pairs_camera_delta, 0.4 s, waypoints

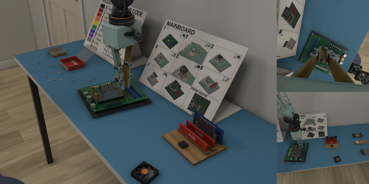R -58 -38 1120, 0 86 51, -71 36 -61, 13. Camera 632, 0 -86 -51

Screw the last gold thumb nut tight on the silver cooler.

position x=-1 y=+0 z=+0 rotation rx=+0.1 ry=+28.5 rz=+17.0 grip=-13
